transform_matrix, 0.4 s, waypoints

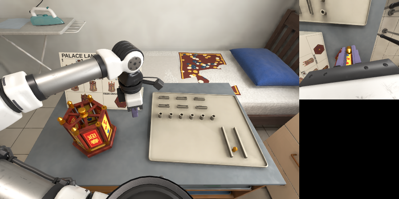R 582 56 224, 1 0 -100, -97 -23 -1, 17. Base. Head 0 47. Camera 250 0 646, 68 0 -73, 0 -100 0
matrix: 0.233 -0.972 0.011 0.582 -0.973 -0.233 0.000 0.056 0.003 -0.011 -1.000 0.224; gripper: 0.017
base: 0.000 0.000 0.000
head: 0.001 0.822

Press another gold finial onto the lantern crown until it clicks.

matrix: 0.233 -0.972 0.003 0.564 -0.972 -0.233 0.008 0.158 -0.008 -0.004 -1.000 0.250; gripper: 0.000
